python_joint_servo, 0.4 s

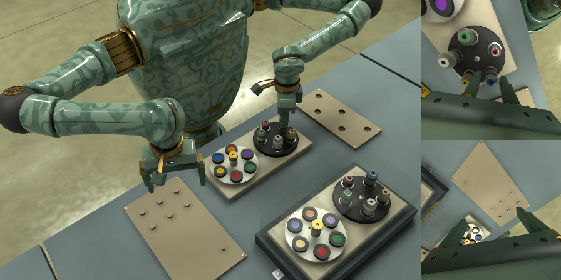R joints 130 62 -114 116 -109 106 -133, 431 -299 1042, 0 0 -100, -49 -87 0, 108. L joints 101 35 -102 129 114 -97 -6, 353 114 925, 0 1 -100, -76 65 0, 40. Torso joints 300. Camera 936 -494 1764, -58 34 -74, 58 81 -8
right.servo_j([2.262, 1.079, -1.985, 2.026, -1.906, 1.849, -2.321])
right.gripper.move(0.108)
left.servo_j([1.757, 0.614, -1.776, 2.259, 1.991, -1.699, -0.110])
left.gripper.move(0.040)
torso.move(0.300)

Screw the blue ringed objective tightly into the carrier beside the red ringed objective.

left.servo_j([1.757, 0.613, -1.774, 2.256, 1.994, -1.700, -0.116])
left.gripper.move(0.033)
